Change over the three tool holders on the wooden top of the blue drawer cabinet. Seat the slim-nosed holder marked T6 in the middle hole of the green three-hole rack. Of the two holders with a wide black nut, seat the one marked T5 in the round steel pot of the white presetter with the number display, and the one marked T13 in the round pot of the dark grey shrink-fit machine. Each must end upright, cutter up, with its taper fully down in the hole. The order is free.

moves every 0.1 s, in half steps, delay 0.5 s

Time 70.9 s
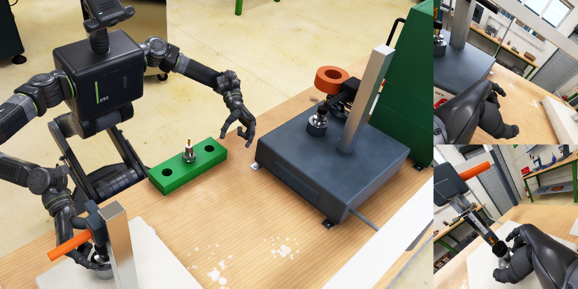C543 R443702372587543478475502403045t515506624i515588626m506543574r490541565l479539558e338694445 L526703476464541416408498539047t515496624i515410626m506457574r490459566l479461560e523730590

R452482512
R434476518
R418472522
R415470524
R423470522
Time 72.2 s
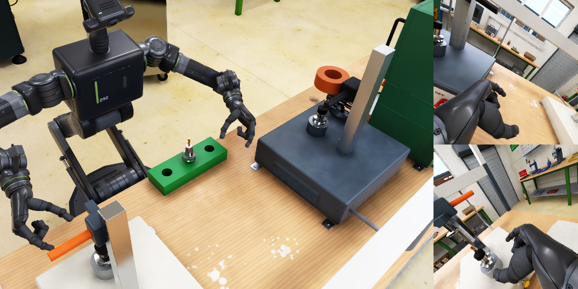C543 R417694378587543478475502403045t515506624i515588626m506543574r490541566l479539559e317694456 L526703476464541416408498539047t515496624i515410626m506457574r490459566l479461560e523730590

hold
hold
hold
hold
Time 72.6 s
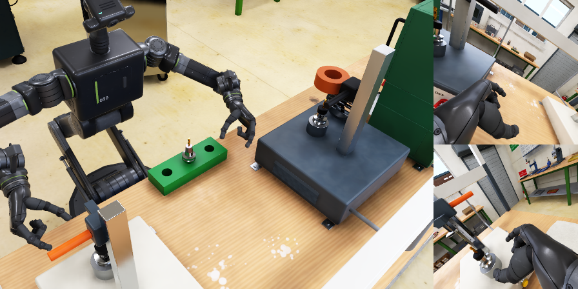C543 R416693378587543478475502403045t515506624i515588626m506543574r490541566l479539559e317695456 L526703476464541416408498539047t515496624i515410626m506457574r490459566l479461560e523730590

hold
hold
hold
hold
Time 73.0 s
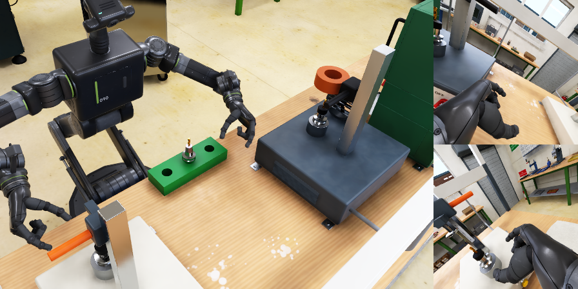C543 R416693378587543478475502403045t515506624i515588626m506543574r490541566l479539559e317695456 L526703476464541416408498539047t515496624i515410626m506457574r490459566l479461560e523730590

done
